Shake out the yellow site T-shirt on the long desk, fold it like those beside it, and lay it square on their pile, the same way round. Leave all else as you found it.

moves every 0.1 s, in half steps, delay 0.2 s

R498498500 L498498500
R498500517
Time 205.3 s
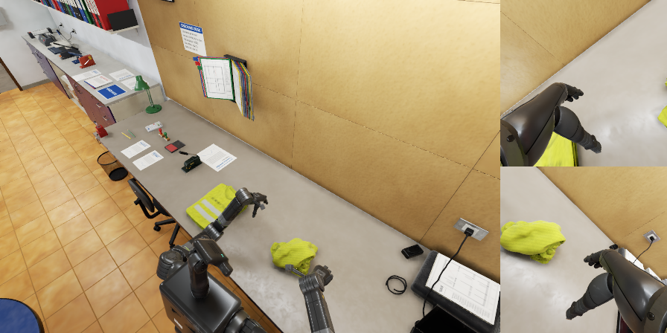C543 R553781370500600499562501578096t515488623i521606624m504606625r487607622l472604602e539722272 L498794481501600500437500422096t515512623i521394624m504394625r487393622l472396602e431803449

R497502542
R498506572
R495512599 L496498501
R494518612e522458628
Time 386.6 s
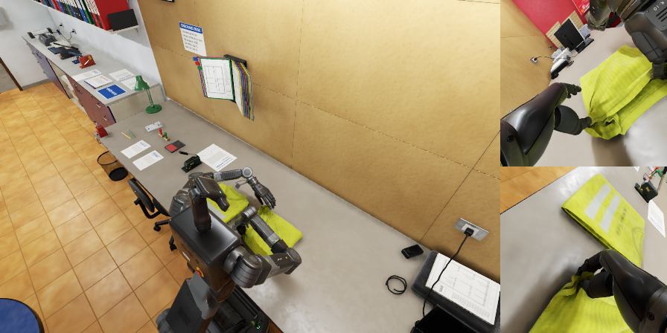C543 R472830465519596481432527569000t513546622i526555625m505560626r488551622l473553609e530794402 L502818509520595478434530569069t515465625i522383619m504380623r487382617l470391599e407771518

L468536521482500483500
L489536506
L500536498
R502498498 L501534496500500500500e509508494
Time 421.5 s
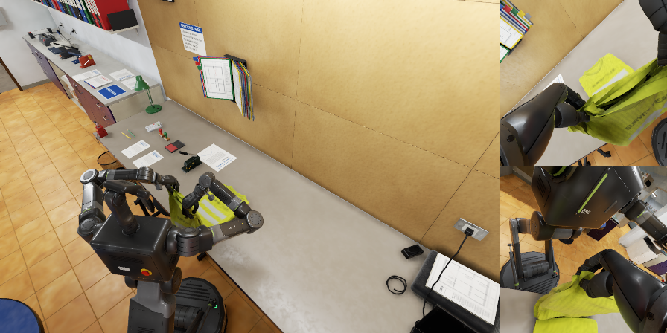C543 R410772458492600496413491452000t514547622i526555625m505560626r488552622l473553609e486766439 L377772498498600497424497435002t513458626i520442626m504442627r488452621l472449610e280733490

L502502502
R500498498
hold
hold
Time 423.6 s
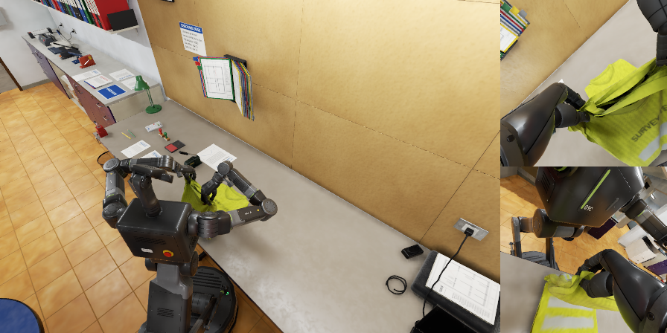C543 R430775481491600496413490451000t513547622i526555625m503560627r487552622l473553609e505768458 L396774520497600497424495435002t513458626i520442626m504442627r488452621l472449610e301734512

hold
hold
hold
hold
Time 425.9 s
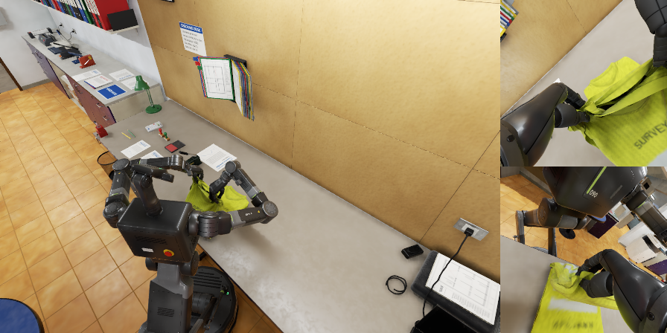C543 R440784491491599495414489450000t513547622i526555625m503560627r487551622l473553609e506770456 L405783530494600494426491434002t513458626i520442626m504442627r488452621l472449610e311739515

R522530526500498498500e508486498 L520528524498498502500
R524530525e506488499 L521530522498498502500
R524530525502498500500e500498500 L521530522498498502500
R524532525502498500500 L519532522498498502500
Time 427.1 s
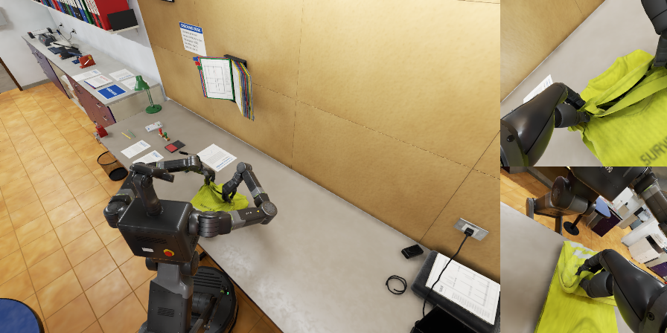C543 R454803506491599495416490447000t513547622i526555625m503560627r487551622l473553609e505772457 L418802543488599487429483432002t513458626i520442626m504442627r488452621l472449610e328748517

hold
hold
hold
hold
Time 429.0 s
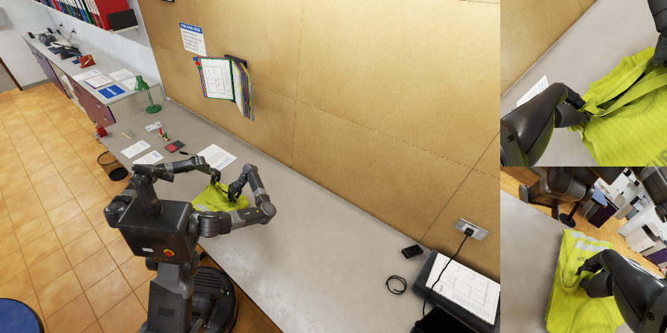C543 R462812515493600498410493456000t513547622i526555625m503560627r487552622l473553609e504773457 L425811552486598485429480432002t513458626i520442626m504442627r488452621l472449610e339751516

R524522525502506498500 L520526518500496500500
R522522524 L518524518500496500500
R521518520502504500500 L516520515502496500500
R516512515 L511512512
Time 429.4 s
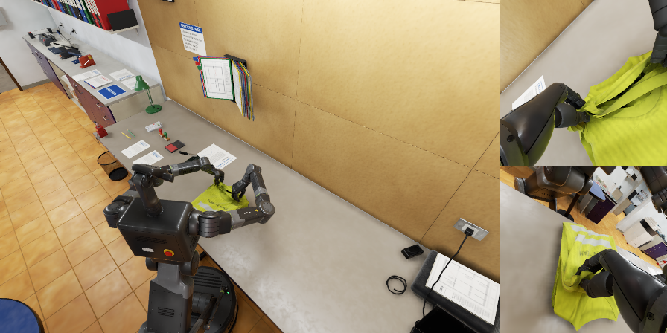C543 R467817520494600498408493460000t513547622i526555625m503560627r487552622l473553609e502773459 L430817556486598484431479431002t513458626i520442626m504442627r488452621l472449610e347754514

L503506505502498500500
R500500502 L500500500
R498498498
hold
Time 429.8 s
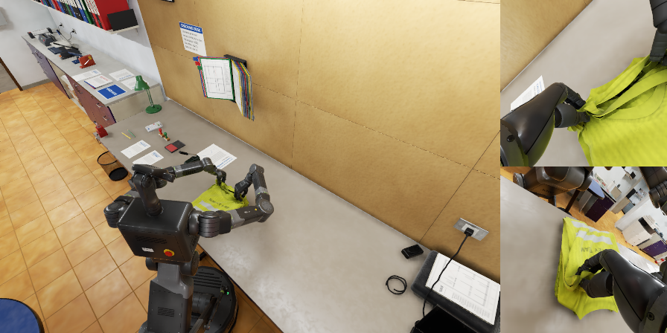C543 R469819522493600498408493461000t513547622i526555625m503560627r487552622l473553609e501773461 L432820558486598485432480430002t513459626i520442626m504442627r488452621l472449610e352756513

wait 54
R500504500500502498500 L505500505500498500500
R502508500500504498500 L513504512500494500500
R502510500500506500500 L517508513500492500500
R504510499502506500500 L517508511500492500500
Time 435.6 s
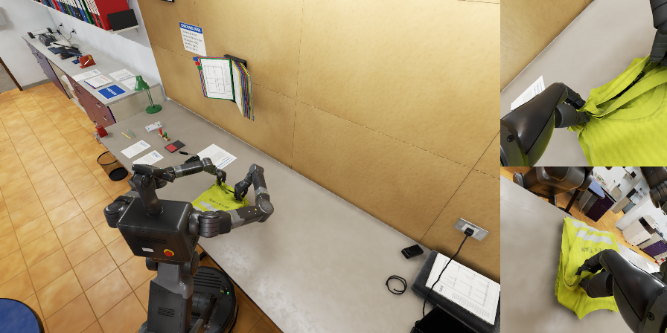C543 R469819523494600498408494462000t513547622i526555625m503560627r487552622l473553609e501773461 L432820558487598485432480429002t513459626i520442626m504442627r488452621l472449610e353756513

R502510502502506500500 L515508511500494500500
R502510502500504498500 L513508512500494500500
L508504507
R500504500500502500500
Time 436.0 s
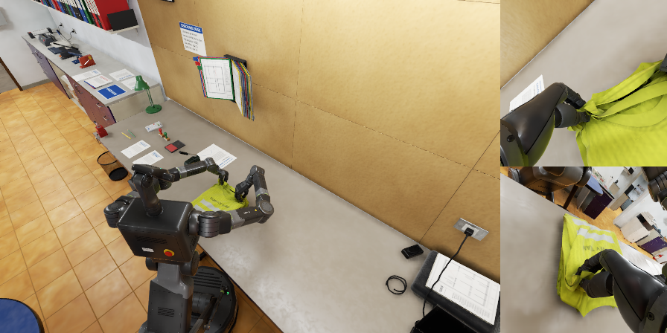C543 R470822523494600499406494465000t513547622i526555625m503560627r487552622l473553609e501774460 L436822561487598484436479426002t513459626i520442626m504442627r488452621l472449610e360757510

R498502498
hold
hold
Rt506525485i493483492m502487494r500500499l499501501 Lt507459478i499521490m500513493r500501499l500498500
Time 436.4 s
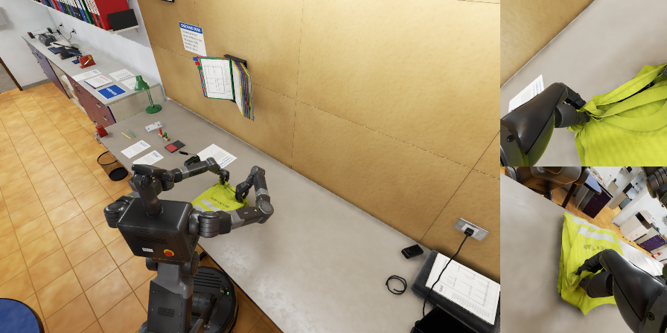C543 R471823523494600499406493467000t513547622i526555625m503560627r487552622l473553609e500775460 L437823562487598483437479425002t513459626i520442626m504442627r488452621l472449610e364757508

Rt504506496i495495497m501497497r500508500l499508501 Lt504482492i500508496m500502497r499491501l498491501
Rt503482502i498510499m501508498r500514500l499516501 Lt502510498i500491499m500490498r500484501l499480500
Rt506474504i501516500m501511499r501515499l500517500 Lt502520499i499486499m500488498r500481500l500481500
Rt506473503i499517500m501513500r501511499 L498498498t502523498i499485499m500487499r501485499
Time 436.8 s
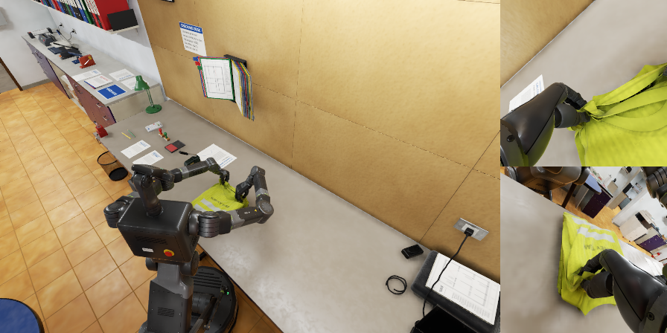C543 R471823523494600499406493467000t509547621i520557626m503561627r487555622l472555610e500775460 L437823562487598483437479425003t513459626i522442626m504441627r487449621l472446610e364757508

Rt502482501m500510500r500509500l501508499 Lt501517499i499491500m500492500r500489500l501493499
Rt500495500i500503500m500507500r500505500l501505499 Lt500506500i500497501m500497501
Rt499501500i500499500m500504500 Lt500500501i500501501r500498501
Rt499503500 Lt500496501i500499500r500501500l500501500
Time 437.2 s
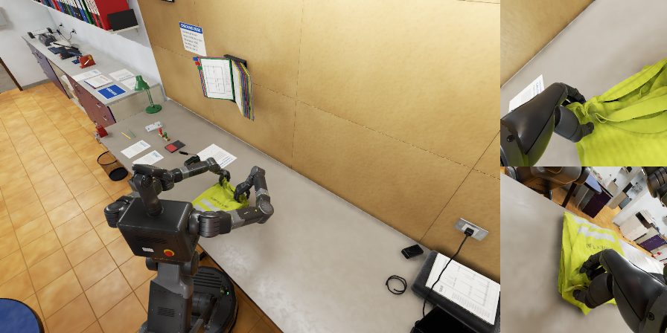C543 R471823523494600498406494467039t516519624i521573625m504573625r488570621l472572610e500775460 L437823562487598483437479425038t515480624i521427625m504427625r488429621l472427610e364757508

Rt500507499r500497500l500497500 Lt500492499i500502499m500501499r500505500l500504500
Rt501511499i500497500m500498500 Lt500490498i500503499m500502499l500505500
Rt501516497i500494499m500496500 Lt500494499i500502500
Rt501513497i500494499m500495499 Lt500499500
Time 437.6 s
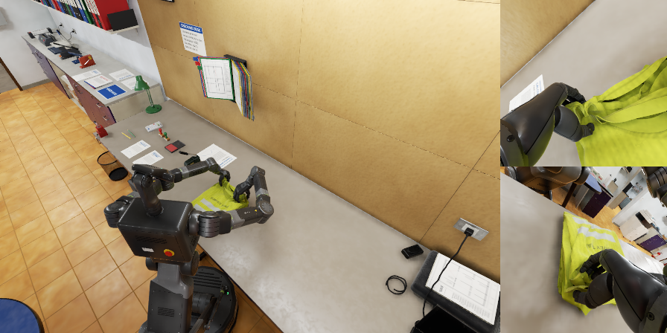C543 R471823523494600499406494467039t515520624i521573625m504576625r488573621l472575609e500775460 L437823562487598484437479425037t515479624i521426625m504427626r488428622l472426609e363757508

Rt500506499m500496500r500497500l500497500 Lt500502501r500501500
Rt500499501i500499500 Ll500501500
Rt499496502r500497500l500497500 Lr500501500
Rt499496501r500497500l500497500 Lt500501500r500501500
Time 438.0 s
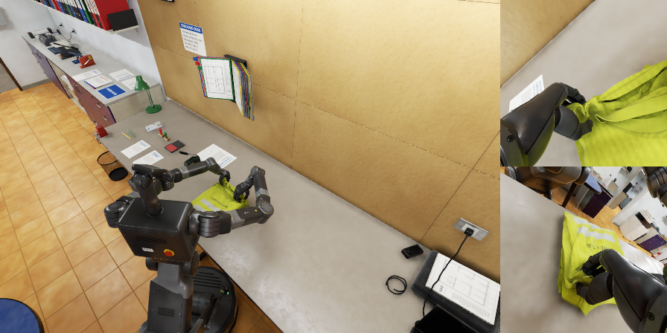C543 R471823523494600499406494467018t516536622i521567624m504571624r488569621l472571609e500775460 L437823562487598483437479425029t515473623i521428625m504428625r488432622l472430609e363757508

Ll500501500
Rt500498501i500501501r500498500
Rt500498501
R500494500t500498501 L498496498
R502490502m500499500r500499500l500499500 L502490502t500501500
R508484507 L506484507503498497500
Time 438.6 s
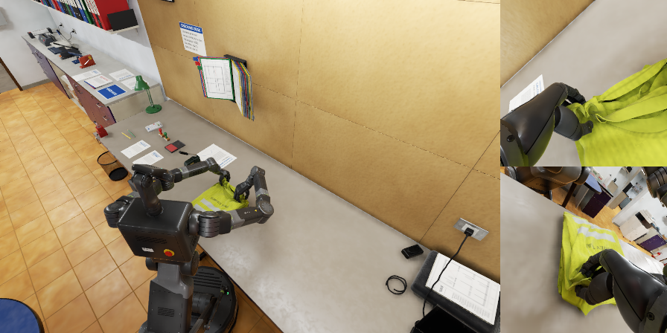C543 R471823523494600499406494467024t515530624i521568625m504570625r488565622l472567609e500775460 L437823562487598483437479425031t515474624i521428625m504428625r488433622l472431609e363757508

R516486515500502498500r500499500l500498500 L513482512509496494500t500504500r500497500l500497500
R524488523501504496500 L516488517514494489500i500499500m500499500r500494500l500494500
R529492528501506496500 L520492518517494486500
R529494530501506496500 L520494516519492485500
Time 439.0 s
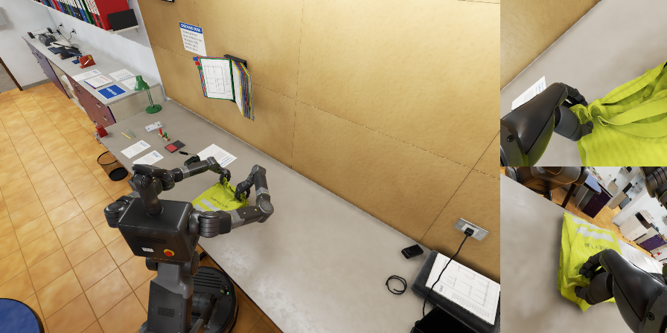C543 R473821525494600499406494467024t515529624i521568625m504569625r488564621l472566609e500773462 L439821564489598486437482424032t515476624i521428625m504428625r488432622l472431609e365756508

R527492529501508496500 L517492513519494485500
R522484524503508495500 L511486512517494486500
R516472517503510493500 L505476511517496486500e478490513
R512462510503512493500t500494500i500502500m500501501r500507500l500508500 L502464510516498488500
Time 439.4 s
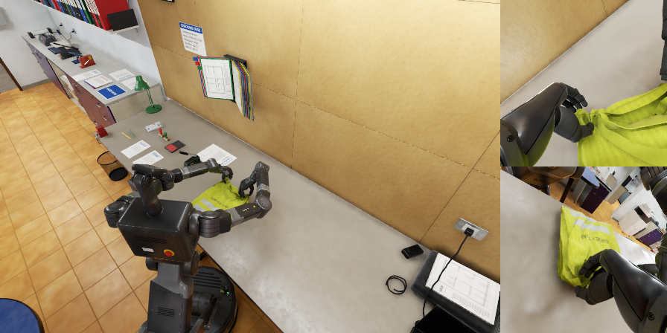C543 R479820531496600499404496471024t515529624i521568625m504569625r488564621l472565609e498771467 L444820568499600498440497420036t515478624i521428625m504428625r488427622l472426609e363757509

R509456502501516496500t500492500i500504500m500503501r500509500l500510500 L497460507510500492500
R503456495502518498500r500508500 L496460501
R500458490500518498500e524486478 L493460497502500498500
R499462486500520500500i500501500 L490460494
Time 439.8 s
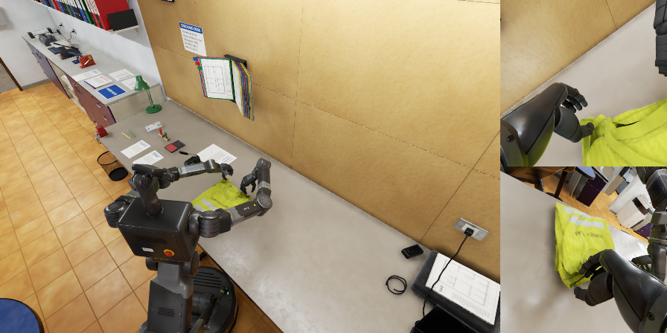C543 R482814534500600500402500479030t515525624i521570625m504570625r488569622l472571609e499768467 L445814570506600508442510419036t515478624i521428625m504428625r488427622l472426609e358754511

R496462480500520500500 L489460494
R493464477500518500500 L488462492
R492468475500516500500 L486468493
R494474481500512500500 L486474493
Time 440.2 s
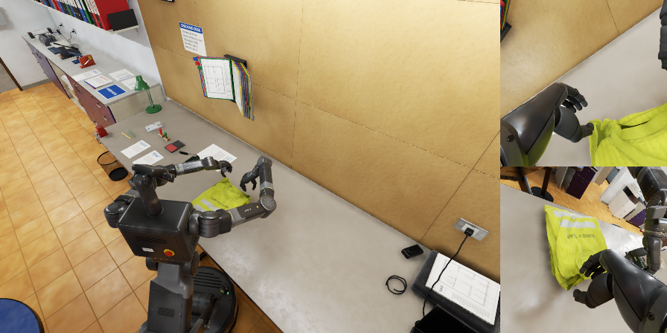C543 R482807531501600501400501493036t515521624i521572625m504572626r488573622l472575609e504766461 L444807570507599509442511419036t515478624i521428625m504428625r488427622l472426609e355751513

R495484489
L495494497
hold
hold
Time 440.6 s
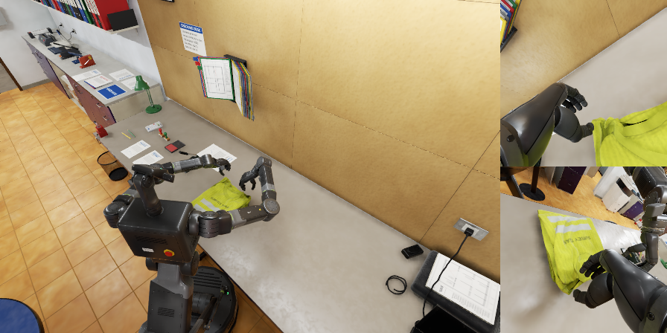C543 R481802528501600501400501501036t515521624i521572625m504572626r488573622l472575609e508765456 L442802569507599508442511419036t515478624i521428625m504428625r488427622l472426609e351749514

hold
hold
B495502496
B487507489
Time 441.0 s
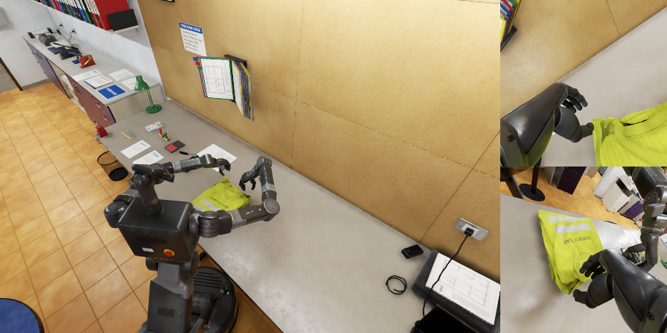C543 R481802528501600500400501501036t515521624i521572625m504572626r488573622l472575609e508765456 L442802569507599508442511419036t515478624i521428625m504428625r488427622l472426609e351749514

B476514481
B466520473
B457524466
B451528461
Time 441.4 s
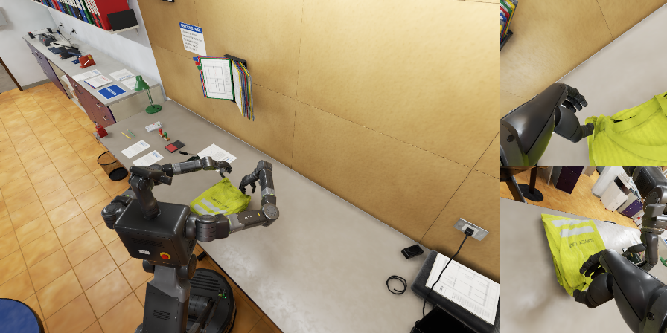C543 R481802518501600500400501505036t515521624i521572625m504572626r488573622l472575609e505765448 L443803561507599508439511422036t515478624i521427625m504427625r488427622l472426609e350748511

B446531457
B444533455
B443534454
B444533455
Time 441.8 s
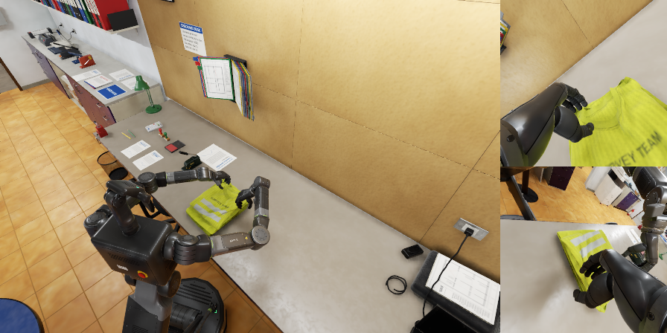C543 R475802487501600500401501517036t515521624i521572625m504572626r488573622l472575609e493765417 L443802534508599507430511430036t515478624i521427625m504427625r488427622l472426609e345748497

B447531457
B452528461
B458524466
B467519473
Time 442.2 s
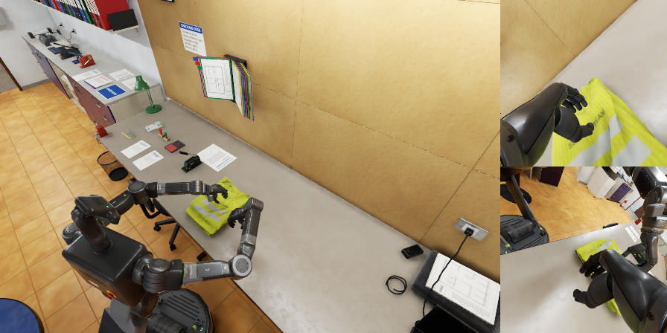C543 R465802454501600500404501529036t515521624i521572625m504572626r488573622l472575609e473765382 L439802504509599506421511440036t515478624i521427625m504427625r488427622l472426609e338749480

B477513481
B487507490
hold
hold
